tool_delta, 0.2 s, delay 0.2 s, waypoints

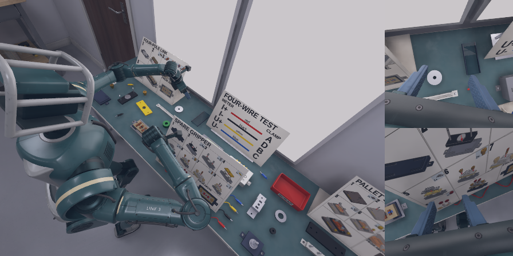R -37 765 403, 28 94 21, 57 1 -82, 50. L 27 769 806, 40 90 18, 43 -1 -90, 77. Base. Camera 953, 7 81 58, 100 -9 0

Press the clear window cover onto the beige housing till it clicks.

R500499501501499501500 L503524530504501490496 B500500500
